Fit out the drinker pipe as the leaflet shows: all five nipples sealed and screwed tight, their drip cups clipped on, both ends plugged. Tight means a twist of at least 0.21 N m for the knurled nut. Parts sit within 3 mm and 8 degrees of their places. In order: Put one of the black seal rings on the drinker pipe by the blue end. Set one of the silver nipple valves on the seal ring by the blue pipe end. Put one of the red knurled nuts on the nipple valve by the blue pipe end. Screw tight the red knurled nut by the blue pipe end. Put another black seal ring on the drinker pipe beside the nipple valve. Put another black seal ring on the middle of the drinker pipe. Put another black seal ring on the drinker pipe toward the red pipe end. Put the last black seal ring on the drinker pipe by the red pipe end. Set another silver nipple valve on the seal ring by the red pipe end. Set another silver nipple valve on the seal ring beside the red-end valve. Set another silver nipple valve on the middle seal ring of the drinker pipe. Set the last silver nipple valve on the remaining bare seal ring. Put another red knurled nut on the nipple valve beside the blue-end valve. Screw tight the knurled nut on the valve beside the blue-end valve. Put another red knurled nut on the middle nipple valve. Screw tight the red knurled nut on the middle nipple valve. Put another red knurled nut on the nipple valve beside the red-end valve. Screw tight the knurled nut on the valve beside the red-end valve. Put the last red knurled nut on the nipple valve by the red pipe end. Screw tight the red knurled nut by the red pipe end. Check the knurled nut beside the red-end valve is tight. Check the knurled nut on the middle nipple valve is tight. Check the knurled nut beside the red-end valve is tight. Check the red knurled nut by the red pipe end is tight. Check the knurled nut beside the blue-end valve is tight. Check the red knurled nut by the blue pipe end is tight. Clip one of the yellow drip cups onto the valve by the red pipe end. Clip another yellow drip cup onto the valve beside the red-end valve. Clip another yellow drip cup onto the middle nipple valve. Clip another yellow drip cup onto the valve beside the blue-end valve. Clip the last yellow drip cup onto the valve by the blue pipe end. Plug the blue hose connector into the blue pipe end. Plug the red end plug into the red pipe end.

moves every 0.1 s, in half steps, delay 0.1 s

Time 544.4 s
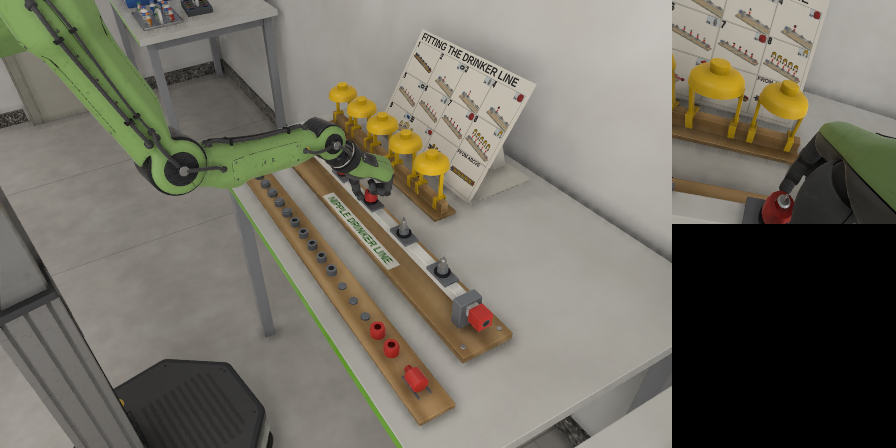C539 R512672482495598520597500524019t515523624i515571626m506543574r490540566e435608422

R497498505481472493500
R497498503481472491500
R499498503481470491500
R499500503482470489500
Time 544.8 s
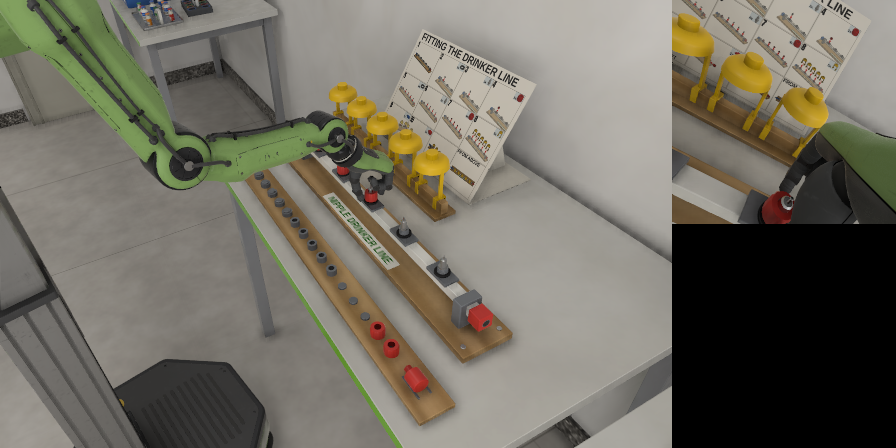C539 R512672483497600505590500543019t515523624i515571626m506543574r490540566e436607425

R497500505484470488500
R497502503484470488500
R497500503484470488500
R497500503486472488500
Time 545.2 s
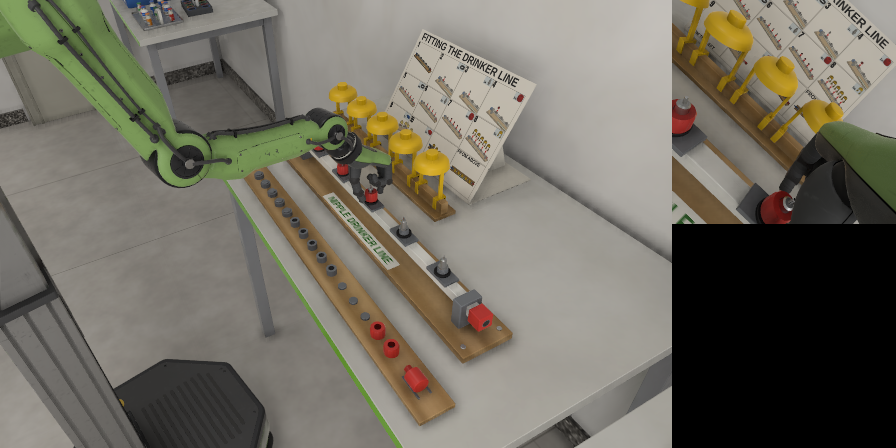C539 R512672483505600493579500561019t515523624i515571626m506543574r490540566e436607426

R495500504485472486500
R494500502487472485500
R494502502486472483500
R496502501486472483500
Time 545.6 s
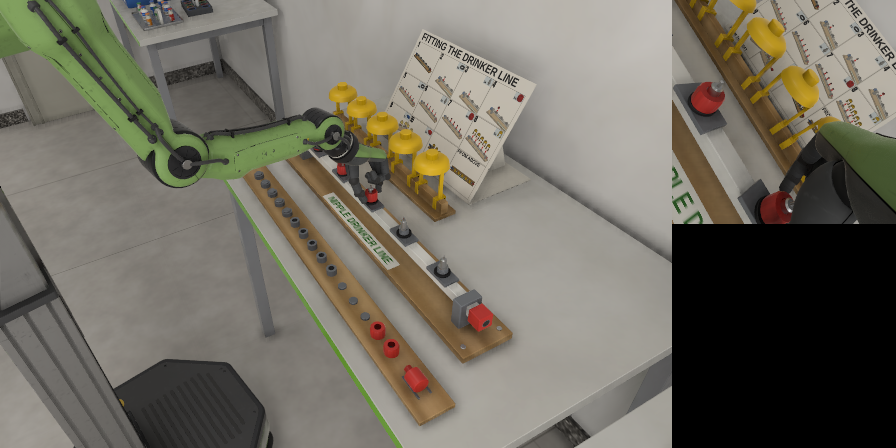C539 R512672483517597485565500576019t515523624i515571626m506543574r490540566e434608426

R496502499488472481500
R496502499488472481500
R494502500489474478500
R496500499491474478500
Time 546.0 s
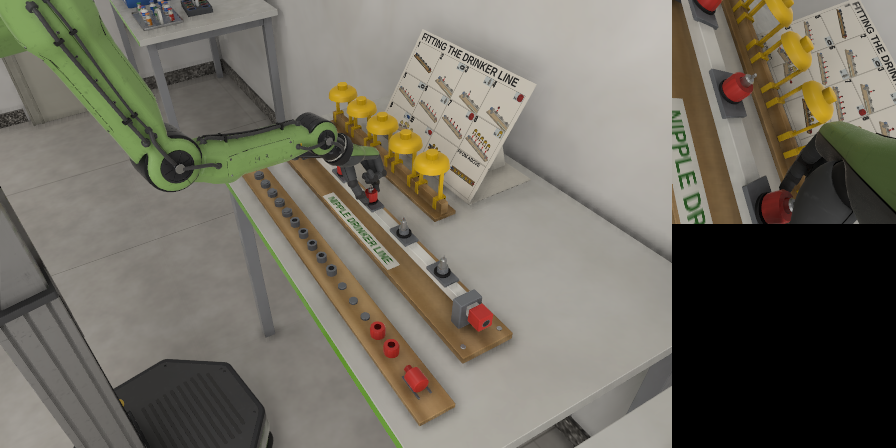C539 R512672482533592481548501588019t515523624i515571626m506543574r490540566e431609425

R493504498491476478500
R496502499491478478500
R496502499492482481500
R498502501496490489500
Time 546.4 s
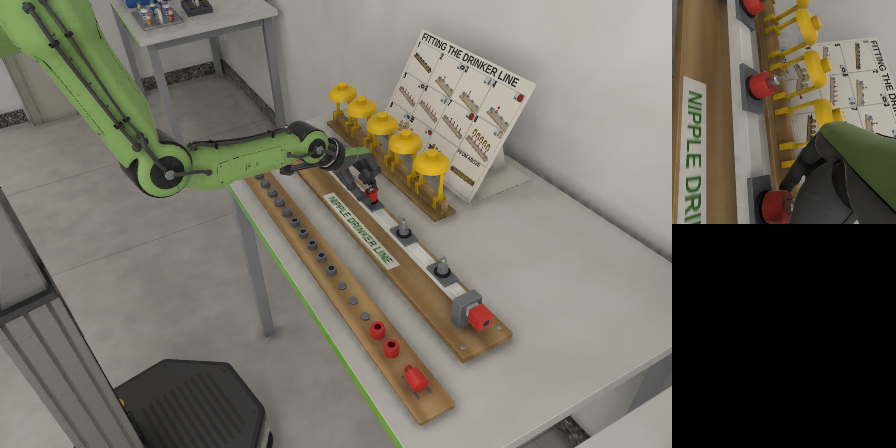C539 R512672482551585483532500595019t515523624i515571626m506543574r490540566e427610423

hold
hold
R500500500500500500500
Rt500505500i500494500
hold
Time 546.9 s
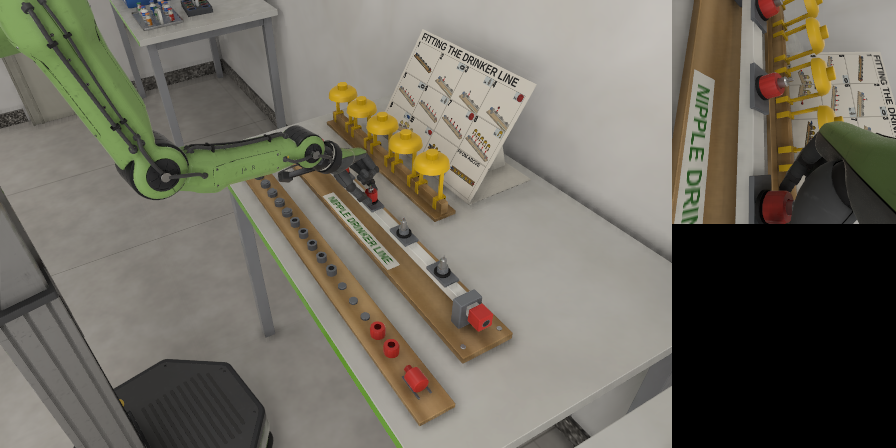C539 R512672482556581484528500596019t515523624i515571626m506543574r490540566e426610423

Rt500505500i500493500
Rt500505500i500498499
Rt500503499i501494498
Rt500509498i501488497m500500498r500500498
Rt501514495i502483495m500500497r500500497
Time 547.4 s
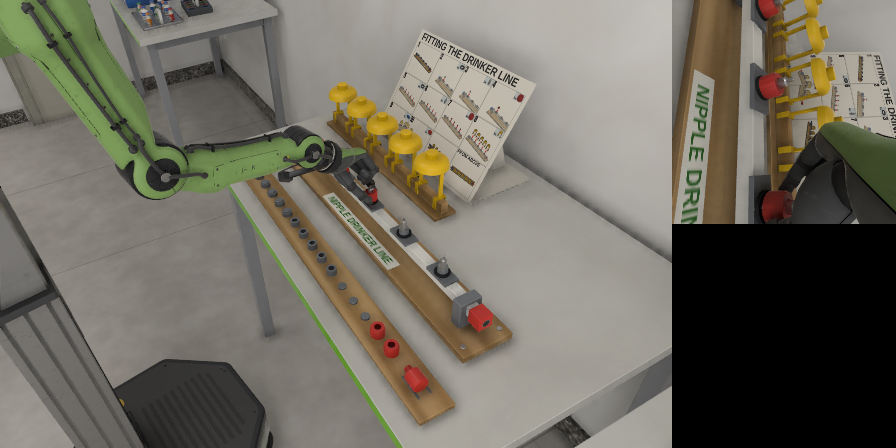C539 R512672483556581484528500596012t515528624i515567626m506543574r490540565e426610423

Rt501515496i502482495m500500497r500500497
Ri503482495m500500497r500500497
R500498500502506508500t501515496m500500497r500500497
R503498501505514515500m500500497
R503498501506518521500m500500497r500501497
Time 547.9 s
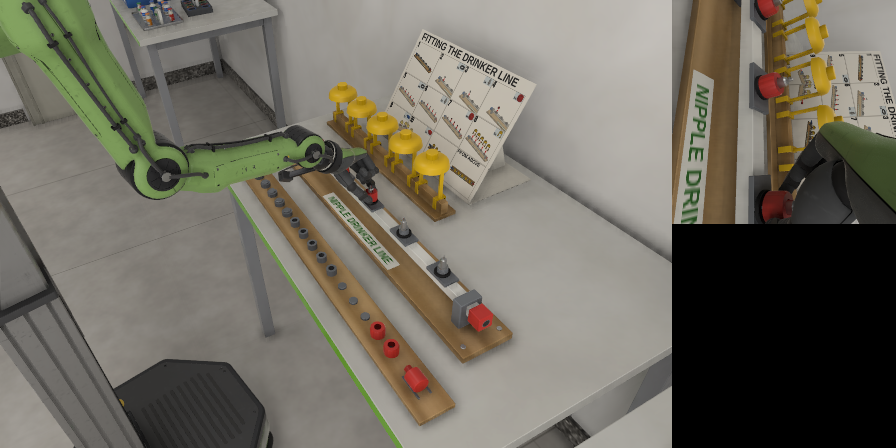C539 R512672483554583483529500596011t515529624i515566626m506543569r490541561e427610423

R503498501508522520500
R504498501509524522500t501511497i502488497m500500497r500501497
R504498499509524522500t502507498i501492498m500500497r500501498
R504498499510526520500m500501498
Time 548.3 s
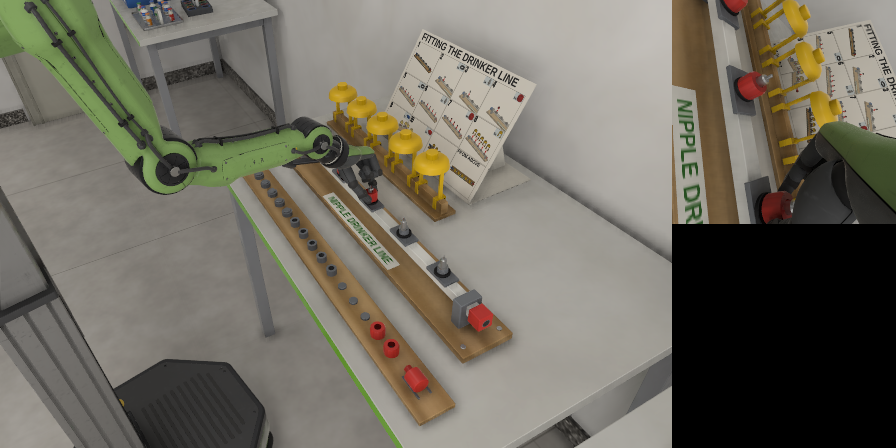C539 R512672483539590482543500590011t514528624i515565626m506544566r490542558e430609425

R504498499512526517500
R504498499512526517500
R504498499512526517500i501492498
R503500497513528515500
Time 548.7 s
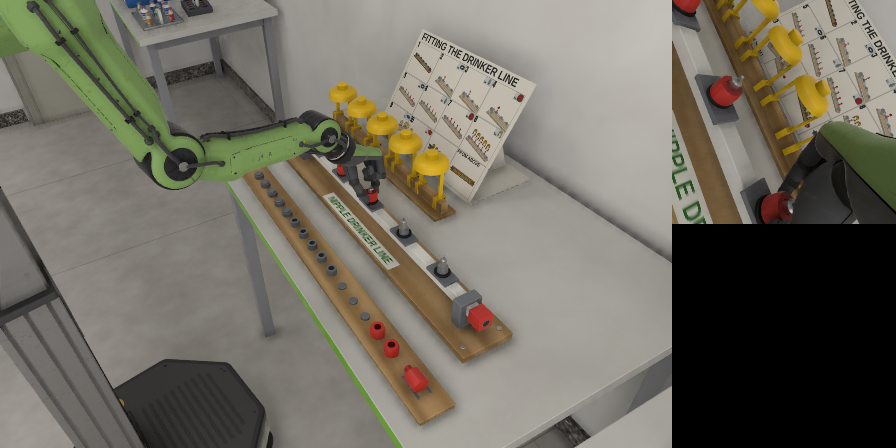C539 R512672483523596483559500581012t514528624i515565626m506544564r490542557e433608426

R503500497513528515500r500500501
R503498497513528515500
R504500499514528512500
R504500499516528512500
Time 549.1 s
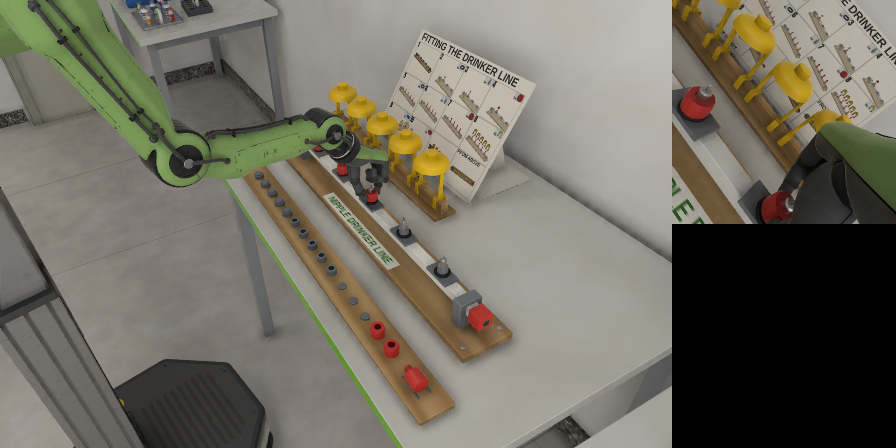C539 R512672483509599489574501568012t514528624i515565626m506544564r490542557e435607426

R501498497516528512500
R501498497516528510500t503508498
R501500497516528510500
R501500496518528509500
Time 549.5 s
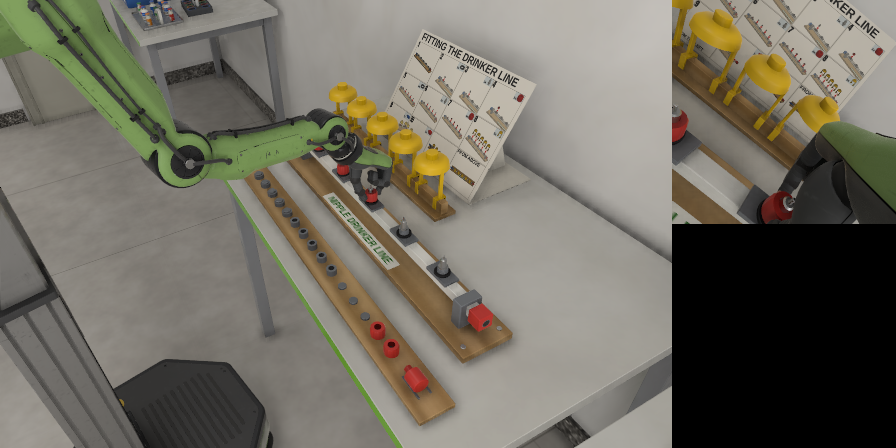C539 R512672483500600499586500552012t514528624i515565626m506544564r490542557e436607426

R501500496517528507500
R501500496519526507500
R501500497519526507500
R501500497521526506500
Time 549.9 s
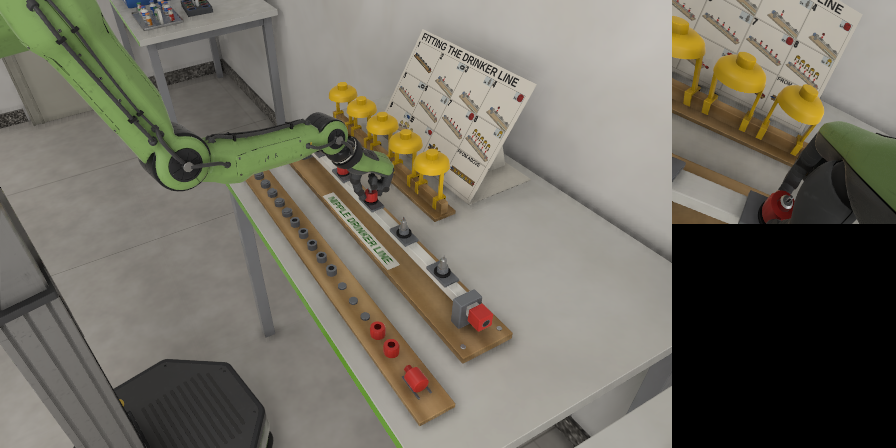C539 R512672483495599512594500534012t515528624i515565626m506544564r490542557e435607424

R501500497521526506500
R501500496522526504500
R499500496524524503500
R499500496524524503500
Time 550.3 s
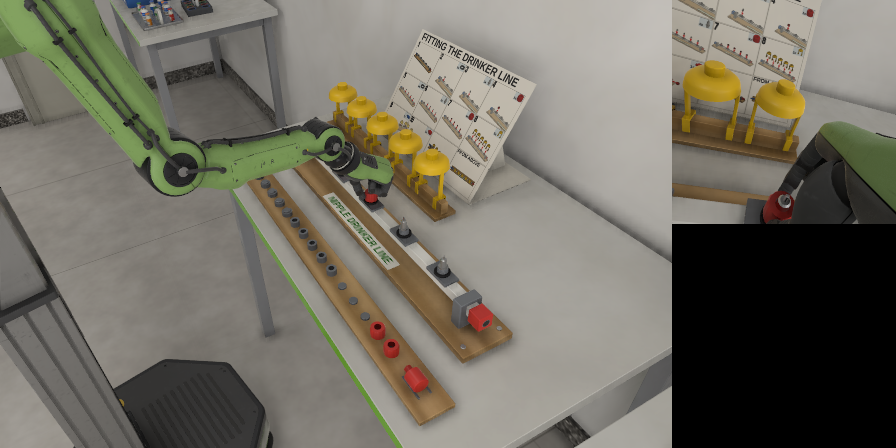C539 R512672483495596528599500516012t515528624i515565626m506544564r490542557e434608421

R499500496523522501500
R499500496521518500500
R499500498519514500500
hold
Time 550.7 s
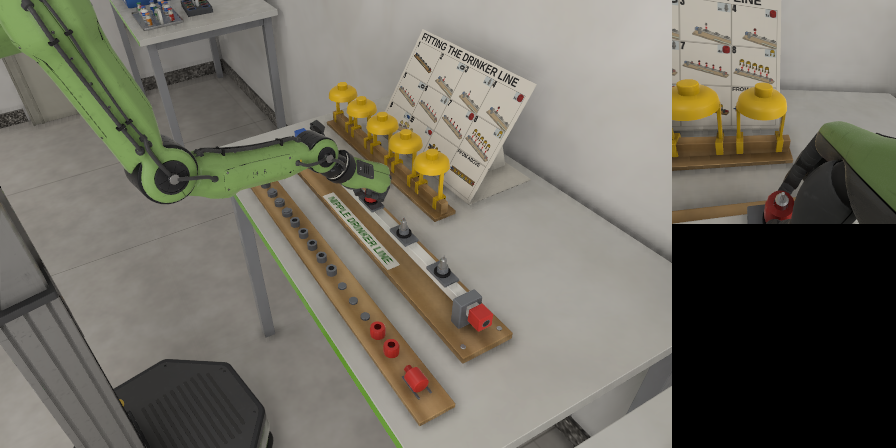C539 R512672482499590543600500501012t515528624i515565626m506544564r490542557e431609418

R500498500504504501500
Rt504509499i501491498r500500499
Rt504511498i501489497m500500499
Rt503509498i501492498
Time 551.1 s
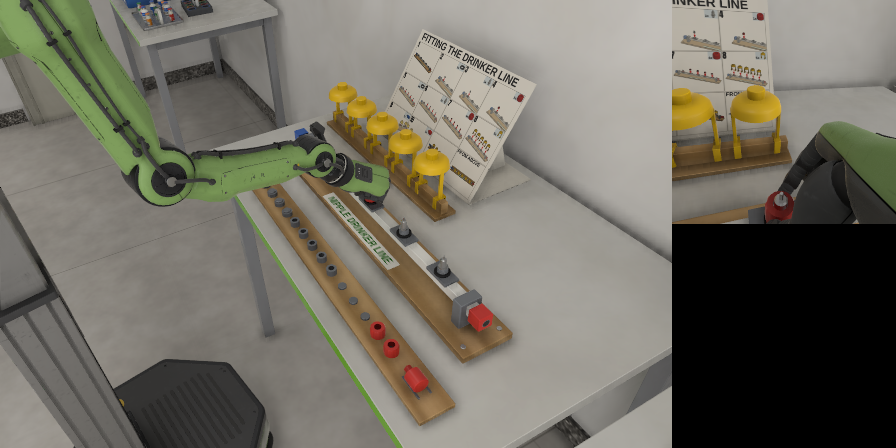C539 R512672482501588548600501497012t515528624i515565626m506544564r490542557e430609417

Rt501503499i501497499m500501500
Rt499499500i500501500m500500501r500500501
Rt500498500i500502500
R500500500t500497500i500503500
Rt500496500i500504500
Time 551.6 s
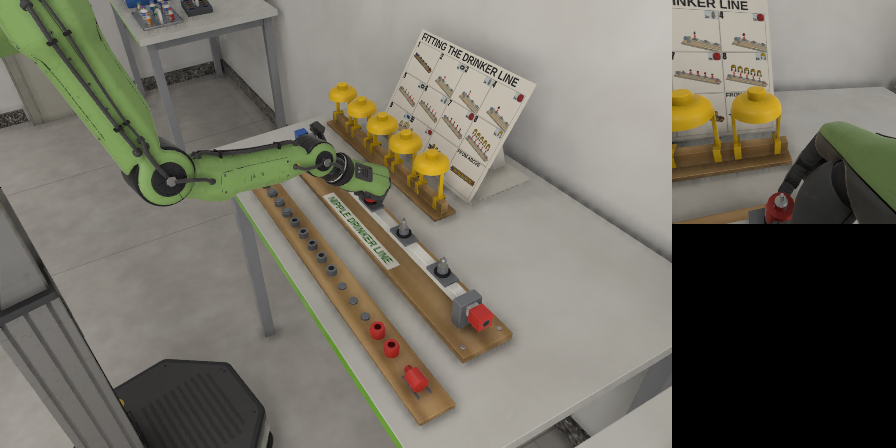C539 R512672483501588548600501497015t514526624i515567626m507544564r490542557e430609417

Rt500497500i500504500
Rt500499500m500499505r500499504
R500500500497498499500t501500500m500500506r500499505
R501500502491492499500m500500506r500499505
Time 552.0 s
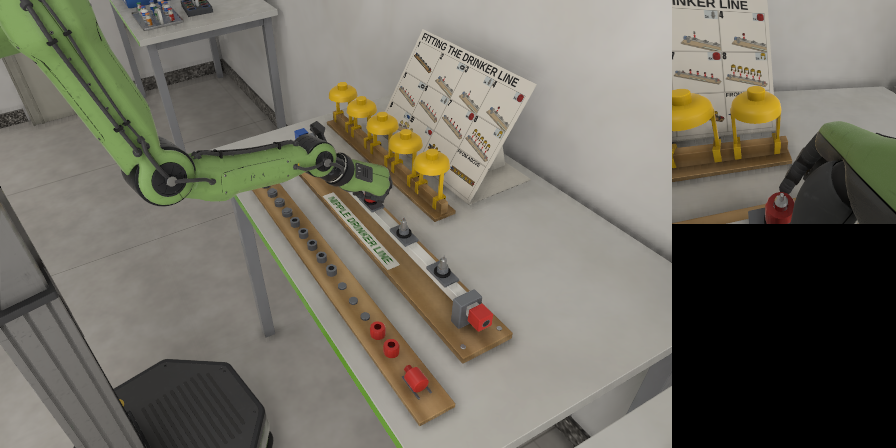C539 R512672483501588548600501497019t514523624i515571626m507544567r490542560e430609417

R501498504481486500500m500500502r500499504
R502498506475480499500m500500502r500499503
R502498506474476498500m500500502
R499500504474474498500r500500501
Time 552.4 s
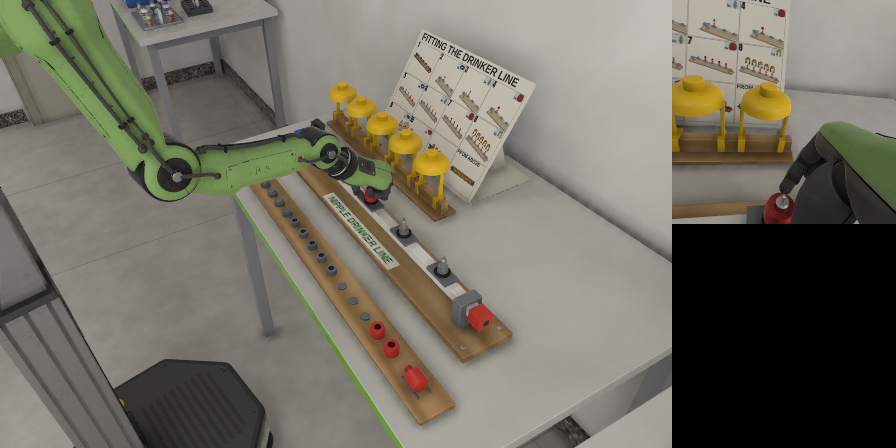C539 R512672483497593536600500508019t515523624i515571626m507544571r490540565e432609419

R499498504476474497500m500500502r500500501
R500498506478474496500
R497500505477472494500m500500502
R499500504479472494500
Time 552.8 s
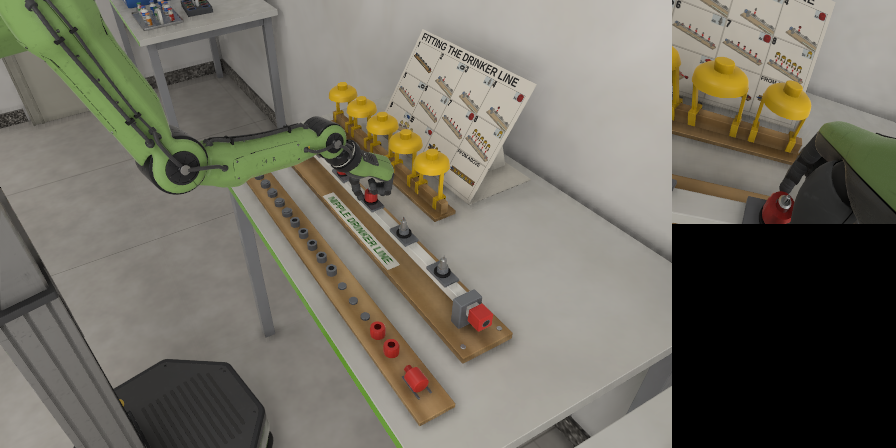C539 R512672483495598518596500526019t515523624i515571626m507544573r490540566e435608423

R499500504479472494500
R499500504481472491500
R497498505482470491500
R497500503482470491500
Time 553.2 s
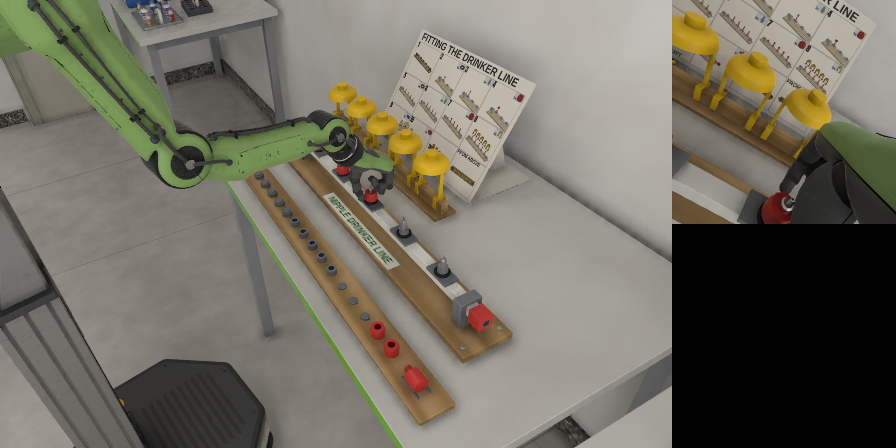C539 R512672483498600503589500546019t515523624i515571626m507544574r490540566e436607425

R497500503484470488500
R497502503484470488500
R496502501484470488500
R497500503486472488500
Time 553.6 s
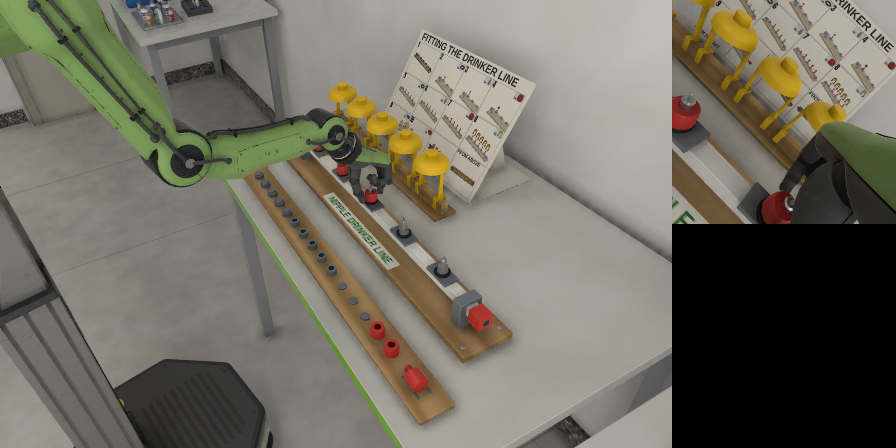C539 R512672483506599492577500564019t515523624i515571626m507544574r490540566e436607426

R495500504487472485500
R494500502487470485500
R496500499486470483500
R496500501486472483500
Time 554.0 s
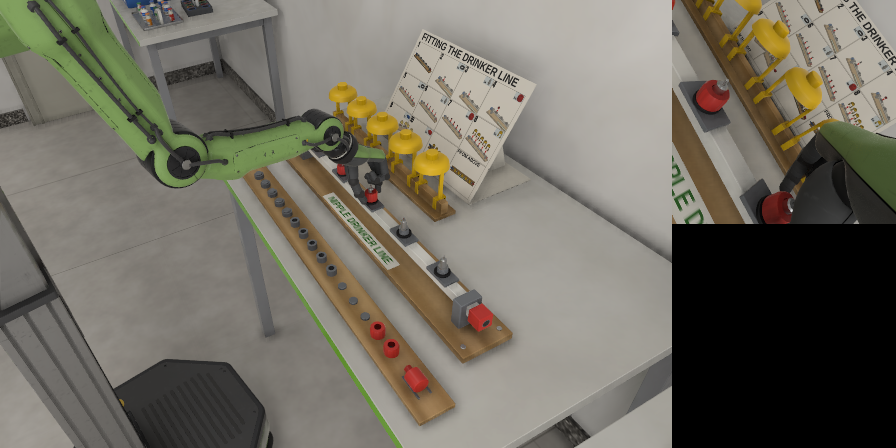C539 R512672483519597484562500578019t515523624i515571626m507544574r490540566e434608426

R496500501488472483500
R496502499488472481500
R496502499489474478500
R496502499491474478500
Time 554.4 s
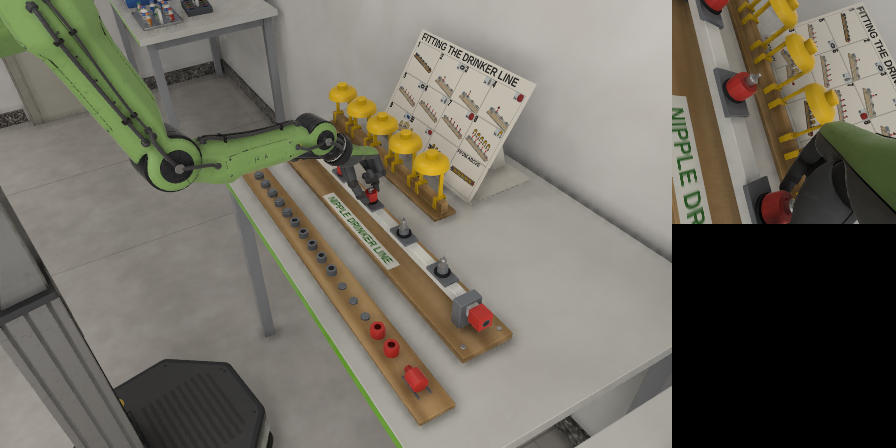C539 R512672483535592481546501589019t515523624i515571626m507544574r490540566e431608425

R494502500491476478500
R496502499491478478500
R496502499494482481500
R498502501496490489500
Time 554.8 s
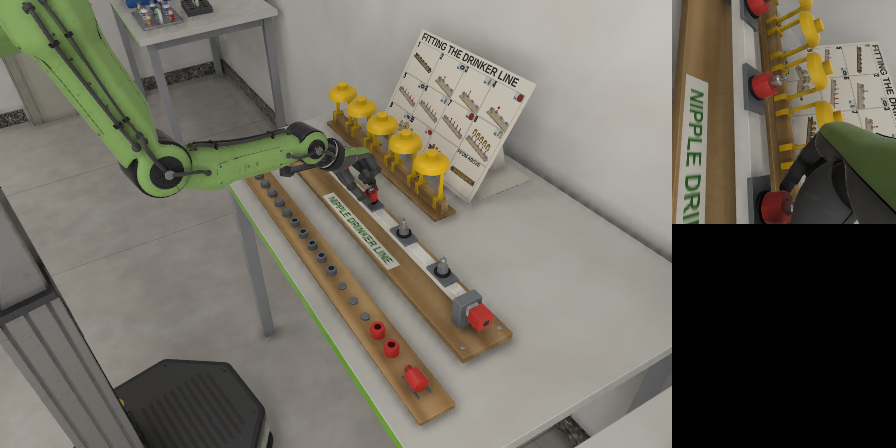C539 R512672483552583483530501595019t515523624i515571626m507544574r490540566e428610424

hold
hold
R500500500500500500500
Rt500504500i500495500
Rt500505500i500494500
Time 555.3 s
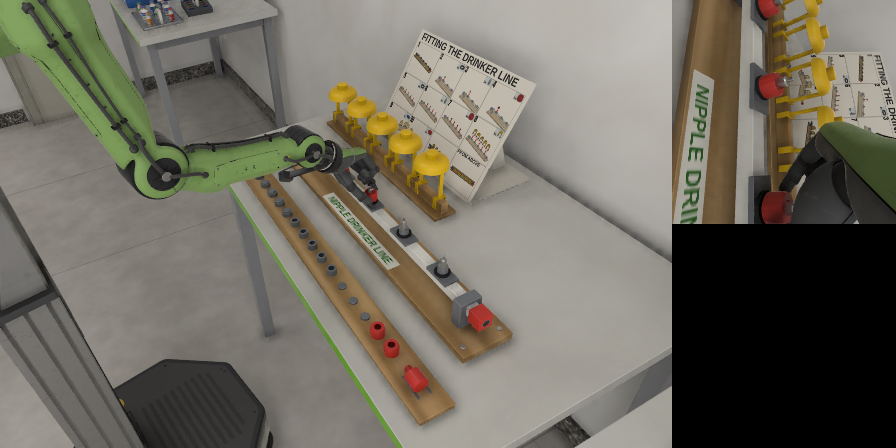C539 R512672483556581484528500596019t515523624i515571626m507544574r490540566e426610423

Ri500494500
Rt500504500i500498500
Rt500503499i500494498
Rt501510497i502487496m500500497r500500498
Rt502518495i503480494r500500497
Rt502519494i503479493m500500497r500500497
Rm500500497r500500497
